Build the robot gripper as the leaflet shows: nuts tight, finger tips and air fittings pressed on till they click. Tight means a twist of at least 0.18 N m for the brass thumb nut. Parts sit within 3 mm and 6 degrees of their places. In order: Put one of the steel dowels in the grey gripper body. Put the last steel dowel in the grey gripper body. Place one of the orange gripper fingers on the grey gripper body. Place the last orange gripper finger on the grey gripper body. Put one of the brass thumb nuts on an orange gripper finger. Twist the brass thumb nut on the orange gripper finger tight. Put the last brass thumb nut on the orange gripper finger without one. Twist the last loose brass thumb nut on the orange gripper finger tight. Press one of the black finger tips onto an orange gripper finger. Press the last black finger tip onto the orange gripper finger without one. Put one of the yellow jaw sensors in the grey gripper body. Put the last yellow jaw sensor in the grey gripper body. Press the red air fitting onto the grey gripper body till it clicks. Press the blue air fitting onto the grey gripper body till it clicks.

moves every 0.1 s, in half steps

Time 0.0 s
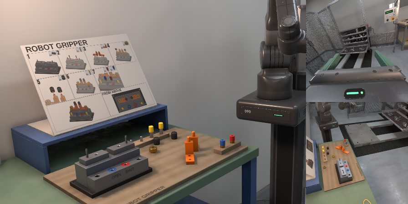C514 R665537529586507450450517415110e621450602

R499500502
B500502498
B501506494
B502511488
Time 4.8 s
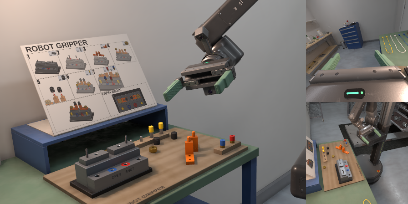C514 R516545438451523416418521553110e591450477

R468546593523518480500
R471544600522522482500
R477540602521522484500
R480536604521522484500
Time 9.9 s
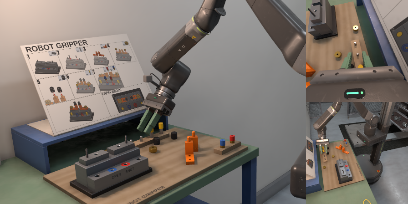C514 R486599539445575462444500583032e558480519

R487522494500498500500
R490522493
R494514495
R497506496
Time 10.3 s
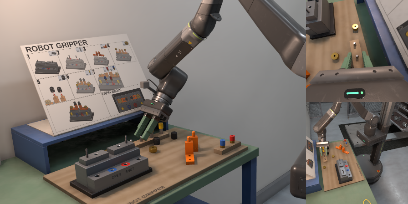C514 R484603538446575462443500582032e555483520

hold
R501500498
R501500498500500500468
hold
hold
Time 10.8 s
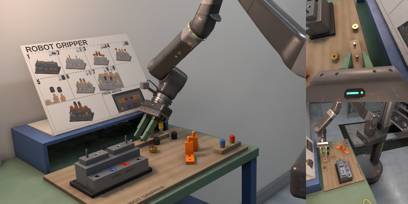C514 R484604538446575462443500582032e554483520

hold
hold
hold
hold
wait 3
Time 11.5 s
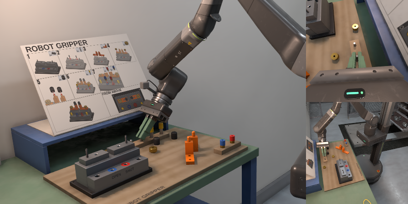C514 R484604538446575462443500582007e554483520

R500492500
R500486500
R503480499
R502474496
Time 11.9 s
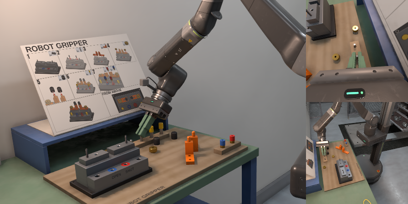C514 R484601538446575462443500582007e555482519

R497466488
R492458476500502500500
R483452454500504500500
R475450432500504500500
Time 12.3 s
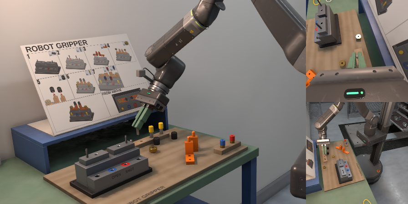C514 R481591530445575463445501583007e558476513

R469454418502504501500
R466458414500504500500
R467464413499504502500
R465468412499506502500
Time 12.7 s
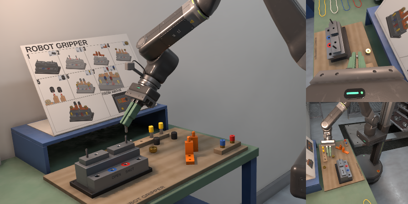C514 R473583511443575465447500585007e559469499

R466472410500506500500
R466476410500504500500
R464480409499504502500
R464484409500506500500
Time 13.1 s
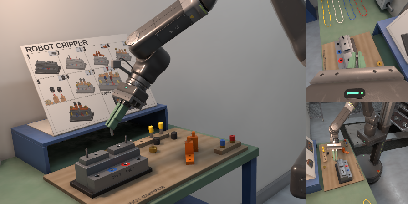C514 R465578491442575467451500587007e559466487

R466492410500506500500
R468500415499504502500
R475510437499504502500
R484518459
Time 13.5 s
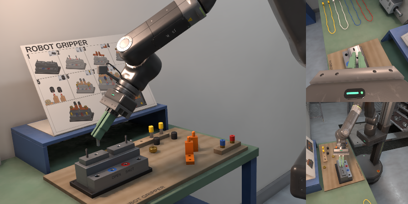C514 R458580475441575469454500589007e556467477

R494514479
R501508494500500500500
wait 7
R504498502
hold
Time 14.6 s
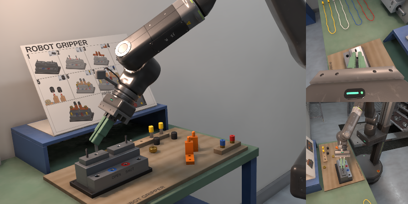C514 R457582473441575469454500589007e554468476

R504498502
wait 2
R499504502
R497508501
R497508501
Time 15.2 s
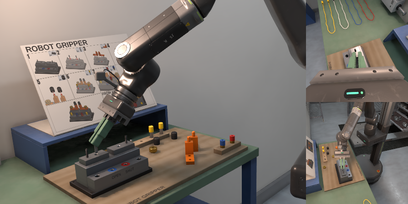C514 R457583473441575469454500589007e553469476

R502506501
R504506500
R504508502
R502512501
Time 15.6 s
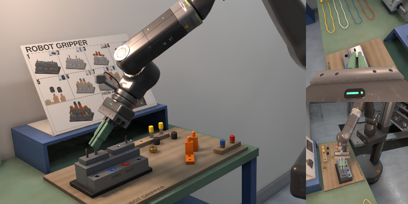C514 R457585474441575469454500589007e552470476

R502514501
R503512499
R503510499
hold
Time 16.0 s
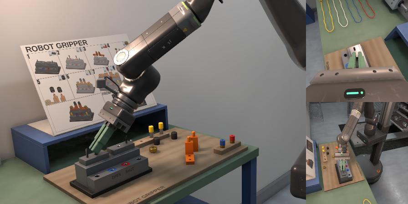C514 R457587473441574470454500589007e551471477

hold
R502504501501500498514
R503504499501500498508
hold
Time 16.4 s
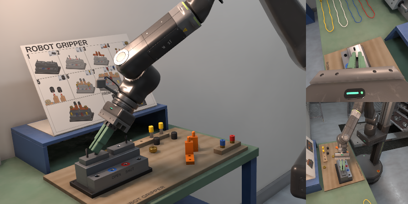C514 R457587473441575470454500589007e551471476

hold
hold
R502500501
hold
hold
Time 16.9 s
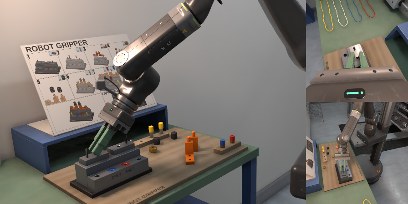C514 R457588473441575470454500589015e550472476

R505492503
R507486504
R512480503
R514474507500500500517
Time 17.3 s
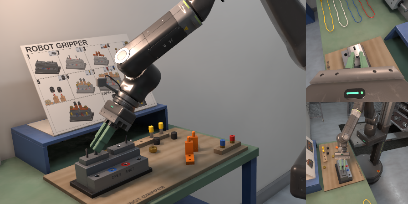C514 R458586474441575470454500589015e552470476

R523466518500502500500
R532462531
R540466555500502500500
R546474578500504500500
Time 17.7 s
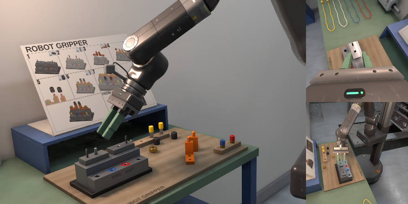C514 R464579481441575471455500590032e559465479

R548488593500506500500
R546500598500506500500
R543512599500506500500
R539520597500508500500
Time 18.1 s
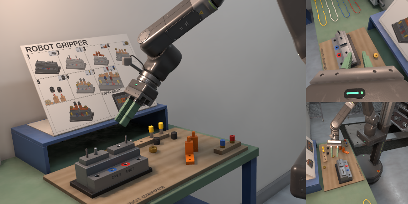C514 R474578503439575473460500591032e564463490

R535528597500508500500
R530536595500506500500
R521548588500506500500
R514558580501506498500
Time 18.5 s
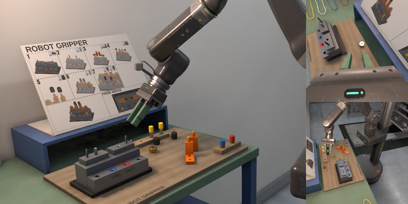C514 R480587524438575476464500593032e562468502

R502558555
R493550528502502501500
R494530508502502501500
R497512501
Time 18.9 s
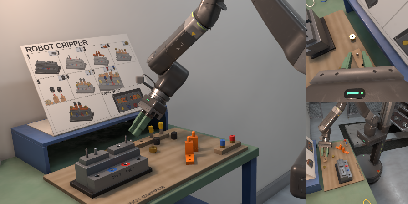C514 R479598532438575478466500594032e557476510

R499502497
R501500498
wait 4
R501500498
hold
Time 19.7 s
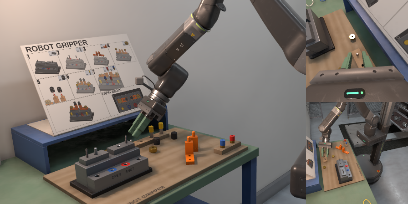C514 R479598532438575478467500594032e556476510

hold
R501498498
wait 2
R496508498
R492518498
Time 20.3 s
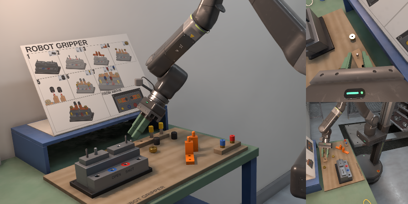C514 R478600531438575478467500594032e555477510

R488522497
R489520495
R494514495
R499508497
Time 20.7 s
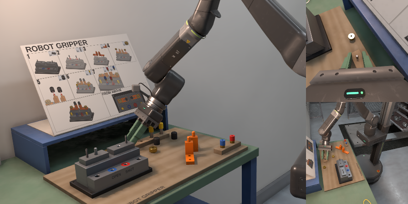C514 R476604531438575478467500594032e552480511

hold
hold
R501498498500500500468
hold
hold
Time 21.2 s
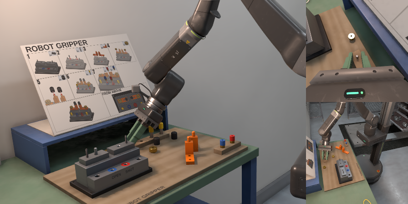C514 R476604531438575478467500594014e552480511

hold
hold
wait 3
R502494501
R502488501
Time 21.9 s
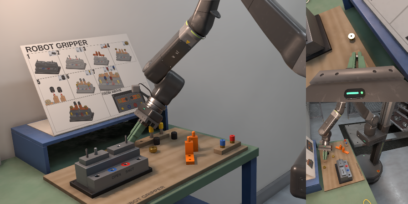C514 R476604531438575478467500594006e552480511

R503480499
R502472496
R501464489500498500500
R499456475500494500500
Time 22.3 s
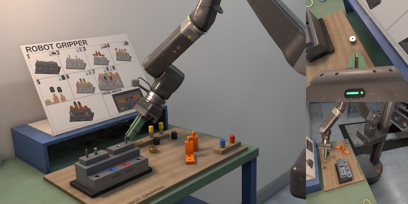C514 R476598530438575477466500594006e555477509

R497448452500488500500
R494442430500482500500
R491444418500480500500
R490450411500478500500
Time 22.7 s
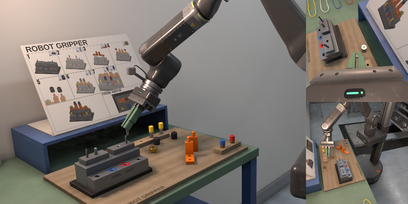C514 R474586516441575471455500589006e559470499

R490456406500476500500
R490462406499476502500
R492474407499476502500
R493488414498478499500
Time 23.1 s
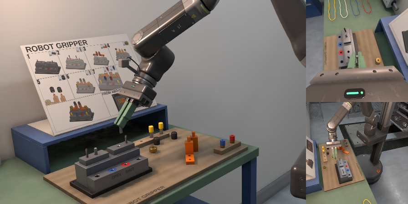C514 R472579495447575460440500580006e561466490

R495506437498484499500
R499520462500490500500
R502518483
R503508495
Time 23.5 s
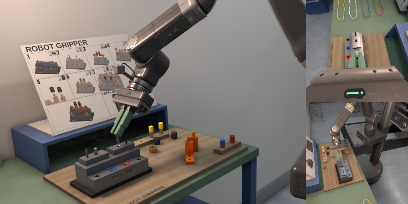C514 R470582485451575456433500574006e557467486

hold
R502500501
hold
hold
hold
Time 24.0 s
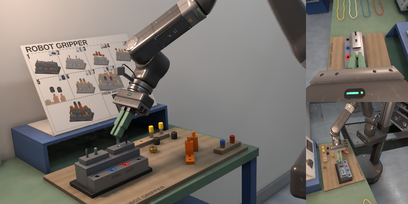C514 R470582485451575456433500574006e557468487

hold
hold
R504498502
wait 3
R503502499
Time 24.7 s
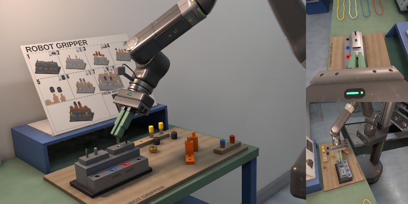C514 R471582486451575456433500574006e557467487

R503506499
R502506501
R504506502
R504508500
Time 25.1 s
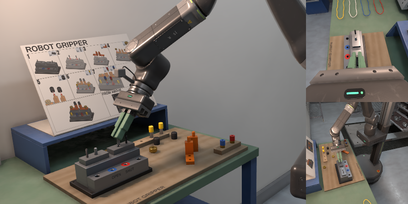C514 R471584486451575456433500574006e556468487

R503508499
R501510498
R502514501
R502514501
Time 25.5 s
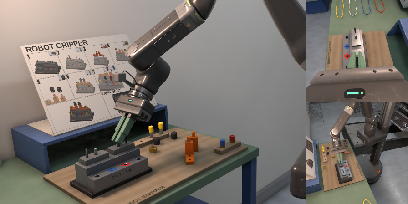C514 R471587486451575456433500574006e555470488

R502510501
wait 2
R502502501500500500514
R503502499500500500509
hold
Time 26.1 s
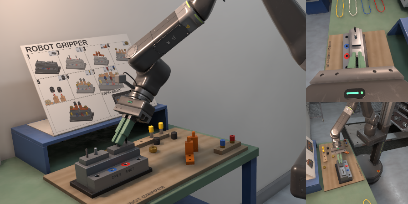C514 R471588486451575456433500574006e554470488

hold
hold
hold
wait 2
R504494502
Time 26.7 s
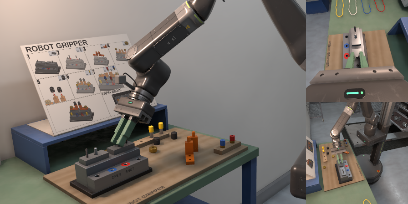C514 R471588486451575456433500574015e554470488

R506488505
R510480507
R514474509500500500533
R520466514502498501500
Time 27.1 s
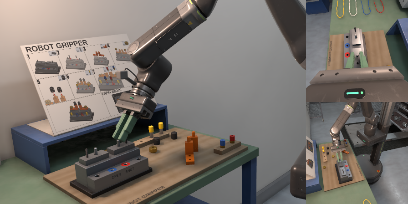C514 R472585487451575456433500574015e557468488

R528460520504494497500
R546458529506488492500
R560462536512482490500
R567472537515478487500
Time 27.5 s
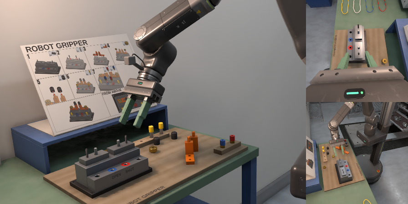C514 R481576493458580456427500568048e565463488

R567484535516474486500
R564496533518474486500
R560502532520474487500
R559506529520474487500
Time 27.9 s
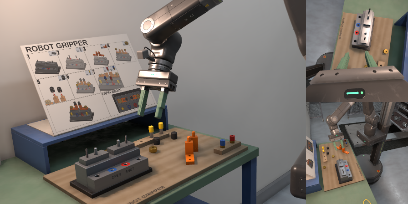C514 R495574501475588461415499553048e570460488

R559508529520474487500
R557512530521472488500
R557516530522474491500
R555518529521474493500
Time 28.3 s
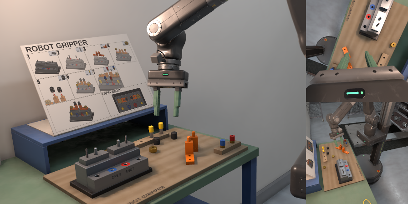C514 R508577507489595472406500535048e573458488

R553520528521474493500
R551522527523474494500
R549526526524474496500
R549530526521476497500
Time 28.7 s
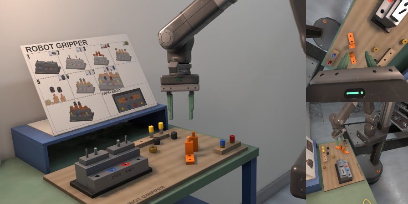C514 R519582514498599487401500515048e574457486

R545534526521478497500
R535536519517482497500
R525534512512486499500
R514522507
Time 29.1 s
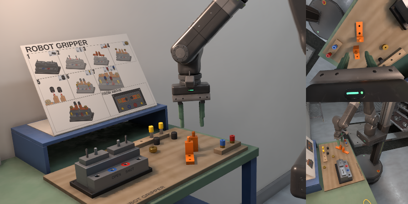C514 R526590518500600499400500501048e573458487

R505510503502498501500
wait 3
R503500499
hold
hold
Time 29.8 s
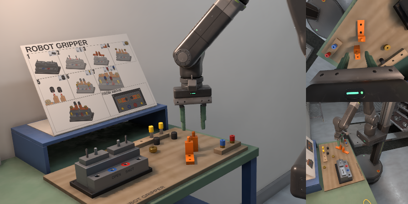C514 R527592519500600500400500500048e572459487

hold
R503512499
R503526499500502500500
R503534499
R502536501500502500500
